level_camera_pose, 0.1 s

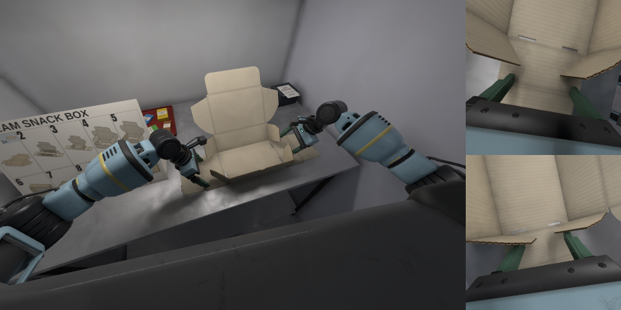R 223 496 432, -43 89 13, -30 -28 91, 78. L -119 527 317, 36 93 12, 31 0 -95, 110. Base. Head -11 53. Camera 545, 0 80 60, 100 0 0
R556624358457589513470472591078 L470632329536593512531500405110 B500500500 E500500

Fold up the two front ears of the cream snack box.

R549625356457589512470473592078 L470633329535593512531500405110
